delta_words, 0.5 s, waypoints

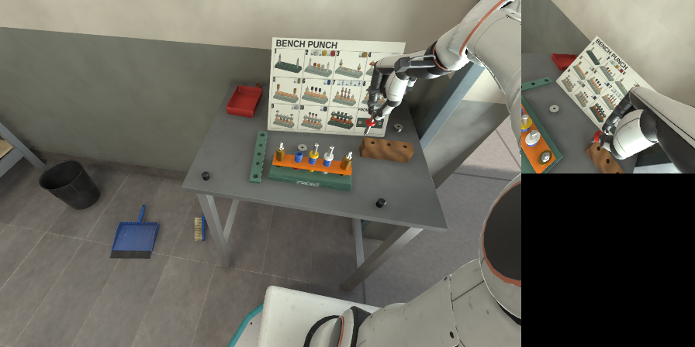R 314 406 548, 0 100 3, -17 -3 99, 0, tips 21 51 176, 23 78 178, 9 64 89, -14 61 79, -31 59 72. Base. Camera 597, 0 78 63, 100 0 0

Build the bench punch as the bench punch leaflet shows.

R left 163 up 11 near 22 tipaway 2 ccw 3 tipleft 1t502512496i502488496m500500500r500500500l501500500 B500500500
